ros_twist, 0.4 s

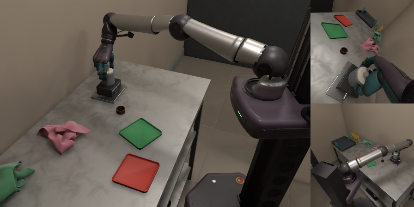R 650 -295 107, 0 0 -100, 35 94 0, 58, tips 15 10 124, 24 83 125, 7 83 126, -10 40 66, -21 39 60. Base. Camera 483 784 766, -4 -79 -61, -100 4 2

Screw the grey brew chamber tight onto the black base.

twist: {linear: {x: 0.000, y: 0.000, z: 0.000}, angular: {x: 0.00, y: -0.02, z: -0.19}}
gripper: {position: 0.040}
thumb: {thumb_x: 0.002, thumb_y: 0.007, thumb_z: 0.000}
index: {index_x: 0.000, index_y: -0.005, index_z: 0.000}
middle: {middle_x: 0.000, middle_y: -0.008, middle_z: -0.002}
ring: {ring_x: 0.000, ring_y: 0.000, ring_z: 0.000}
little: {little_x: 0.000, little_y: 0.000, little_z: 0.000}
cmd_vel: {linear: {x: 0.000, y: 0.000}, angular: {z: 0.000}}
